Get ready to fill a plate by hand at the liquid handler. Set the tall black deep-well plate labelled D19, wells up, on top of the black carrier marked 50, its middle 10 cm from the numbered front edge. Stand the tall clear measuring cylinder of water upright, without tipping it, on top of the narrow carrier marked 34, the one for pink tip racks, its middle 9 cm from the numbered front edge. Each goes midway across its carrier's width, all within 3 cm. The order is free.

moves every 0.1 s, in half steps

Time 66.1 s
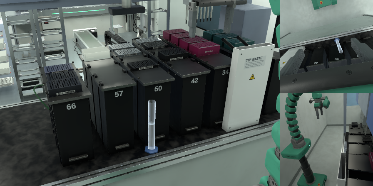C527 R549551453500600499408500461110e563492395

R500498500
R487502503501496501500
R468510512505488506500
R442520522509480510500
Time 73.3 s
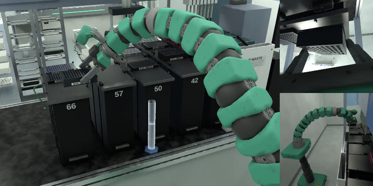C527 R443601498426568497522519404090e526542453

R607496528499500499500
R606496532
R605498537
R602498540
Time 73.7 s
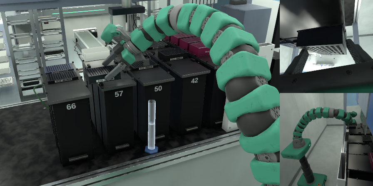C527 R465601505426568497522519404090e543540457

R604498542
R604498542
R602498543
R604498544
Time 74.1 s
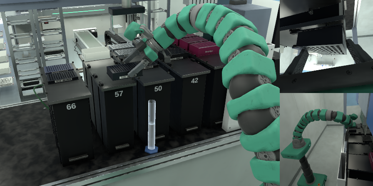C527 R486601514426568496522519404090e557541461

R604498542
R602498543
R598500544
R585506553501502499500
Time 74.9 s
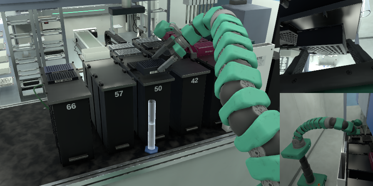C527 R513605534427568497522519404090e569555475

R502500506500500500500
R500496497
hold
hold
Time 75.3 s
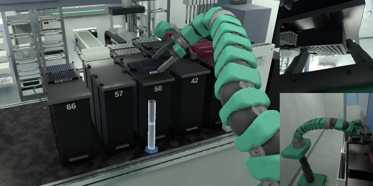C527 R513605534427568497522519404090e569556476

hold
R492498509e497506511
R483502520e495512521
R485516519
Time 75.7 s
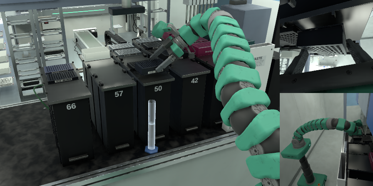C527 R511607537427569496522518404090e568558478

R492520509
R497516500
R499512499
R501504499
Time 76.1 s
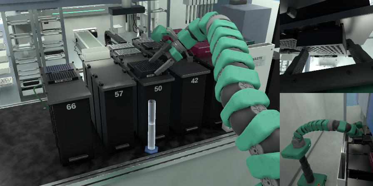C527 R510610537427568497522519404090e568560480

R501502499501500499515
hold
hold
hold
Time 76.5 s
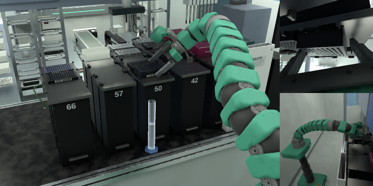C527 R510611537427568497522519404105e568560480

hold
hold
R503476492
R505458485500502500500
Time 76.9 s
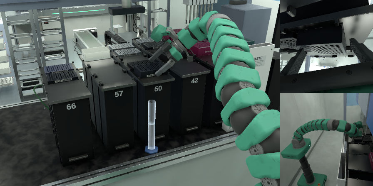C527 R510609537427568497522519404105e568559479

R510458472500508503500e516452464
R512476460498512504500e527446449
R513482451498512504500
R511486450500514503500
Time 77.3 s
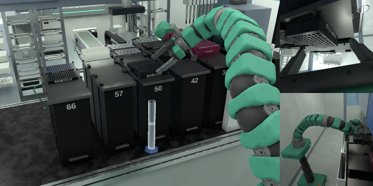C527 R512604528425566503513519403105e573548470

R508488452498520504500
R508488452500524506465
R507490454499528508500
R501494456498530510500
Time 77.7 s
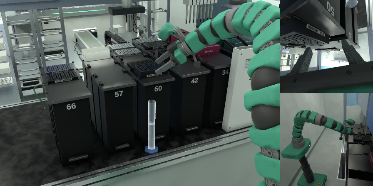C527 R513603519424562517493519402070e584539457

R497498463498534510500
R495496467498536510500
R493498468498536510500
R493498471498536510500
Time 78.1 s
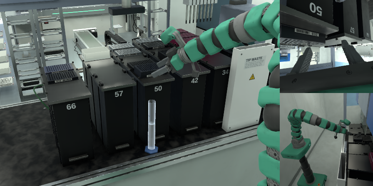C527 R511603512426556537467517407070e590537445

R493502474498536510500
R494502476499534508500
R493508474499534508500
R493510477498536510500
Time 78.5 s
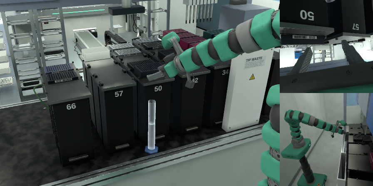C527 R510605507434551555443513419070e593539437

R494514478498536510500
R494522478497536508500
R497536484497536508500
R495548488499536508500e481564509
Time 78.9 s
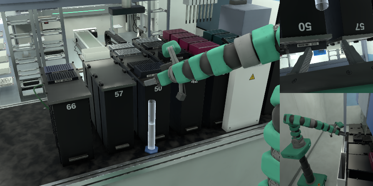C527 R509611503447548570423507437070e593548435

R496562496499536508500e466566519
R496574504497536508500e454570530
R497572505497532508500e449558530
R498558504500524506500e449534524
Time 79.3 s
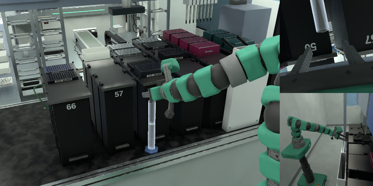C527 R508625503462545580410500457070e586562439

R499534501500516503500e461514513
R500512500
hold
hold
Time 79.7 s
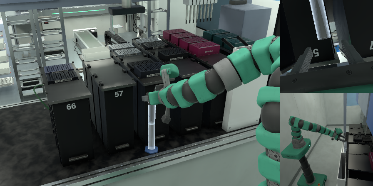C527 R508628503465545582408499461070e581564441

hold
R500498500
hold
R500498500
R500498500
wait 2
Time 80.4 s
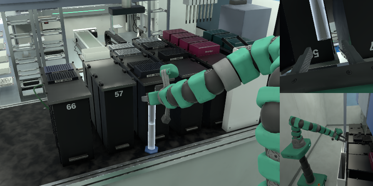C527 R508629504465545582408500461070e581565441

R500500500500500500486
R501514501e491504508
R500532503e478504514
R500554506e469514522
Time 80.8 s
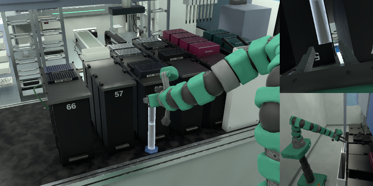C527 R508632504465545582408500461056e579565443

R498568507e469532528
R498570507e477550528
R497568505e476550527
R497558505501500499500e469536522
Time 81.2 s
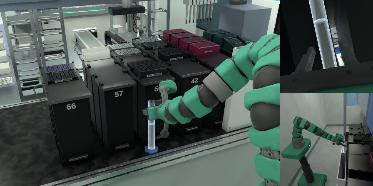C527 R507648506465545582408499461056e573574449

R497554505e469532519
R498542504e479528513
R500530503e490526509
R500516500e497516503
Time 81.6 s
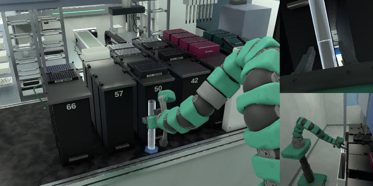C527 R507657507465545582408500461056e569581452

hold
R500496497
hold
R500496497500500500468
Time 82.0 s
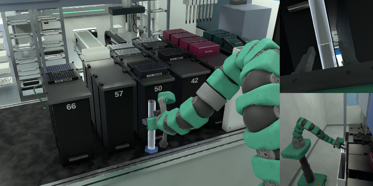C527 R507658507465545582408500461056e569582452

hold
hold
R500498500
hold
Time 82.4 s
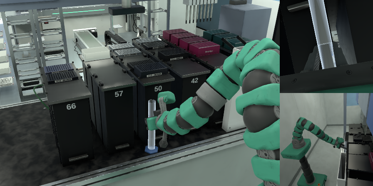C527 R507658507465545582408500461030e568581452

hold
R501486499
R501462499500500500490
R503432497
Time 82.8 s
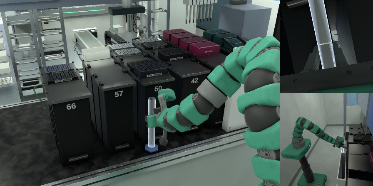C527 R507654507465546582408500461030e569579451

R502406496500500500500
R503388497
R504384496e518408460
R510382496503498500500
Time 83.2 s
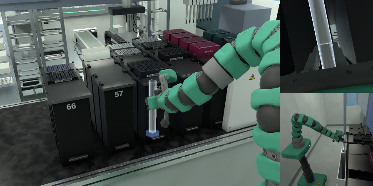C527 R508632506465546582408500461030e571560444

R511384498501496501500
R516386497501496501500
R517384498503494500500
R519384497503494500500
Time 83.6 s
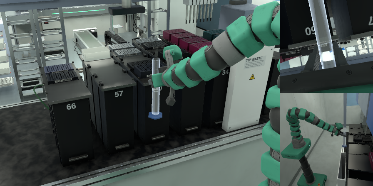C527 R511609505462546580410500457030e575540433

R520384498503494500500
R521384500503496500500
R522384504503494500500
R524390506
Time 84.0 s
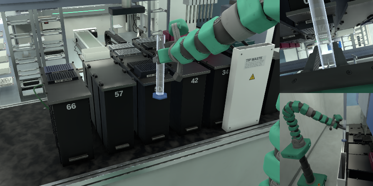C527 R515586506459546579411500454030e575522419

R530394513501496501500
R526410511501496501500
R522434513503496500500
R514458509
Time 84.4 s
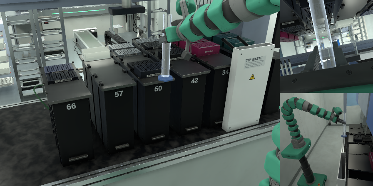C527 R520570508457545578412500452030e575512410

hold
hold
R500498497
hold
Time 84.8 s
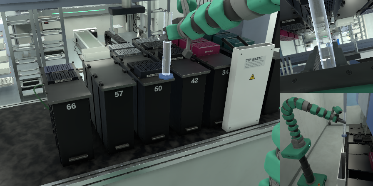C527 R520569508457545578412500452030e575511410

hold
hold
R501494499
hold
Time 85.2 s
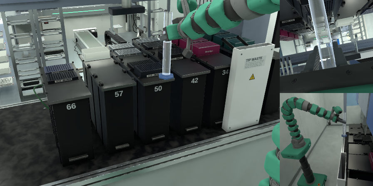C527 R520569508457545578412500452030e575511410

hold
hold
R518496514500498500500
R538496531500496500500
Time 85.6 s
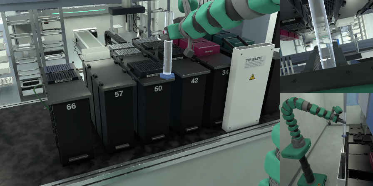C527 R522569510456546578413500451030e576511411

R559496552500496500500
R571494565500496500500
R581494573501494501500
R585496572503494500500
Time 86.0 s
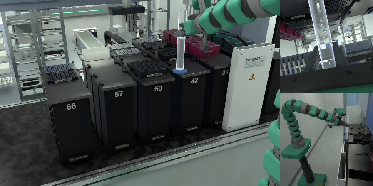C527 R537569524453546575415499447030e589515421

R585494572503494500500e559528554
R582496571503496500500e548526554
R585494572503496500500
R585496566501496501500
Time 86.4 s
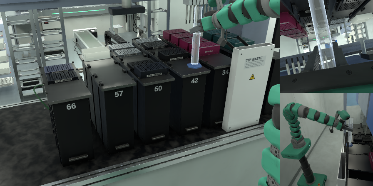C527 R555569539450546573418500443030e600520433

R590494562
R593496559503500500500
R594496555
R593498554
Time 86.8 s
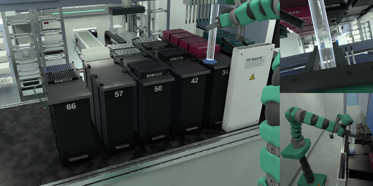C527 R574569552448546572418500442030e608527443

R586498555
R576500553
R557498543
R538498531
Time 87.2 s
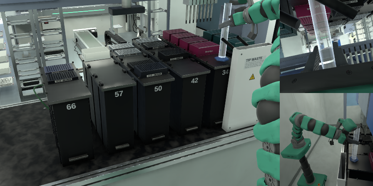C527 R589570562449546572418500442030e612535453

R519494515
hold
hold
hold
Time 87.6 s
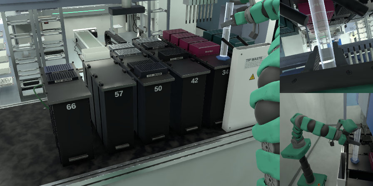C527 R590570563449545573418500443030e612537455

hold
hold
R495500512
R490502528
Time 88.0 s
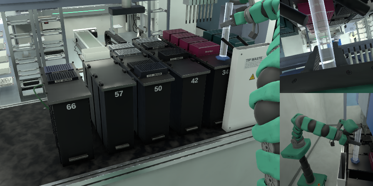C527 R589571565449546572418500442030e612538457

R485504537
R490500533
R493504525
R493502519
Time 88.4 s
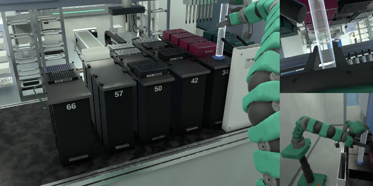C527 R587572572449546573418500443030e607544464

R494504508
R499508501
hold
R502500496500500500520
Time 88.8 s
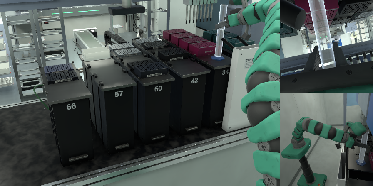C527 R587574573449545573418500443030e607545465

hold
hold
hold
hold
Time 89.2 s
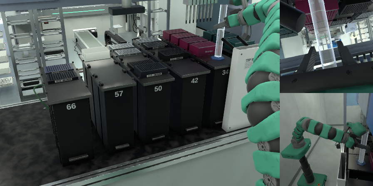C527 R587574573449545573418500443050e607545465

hold
R512496484
R523494466
R536488450
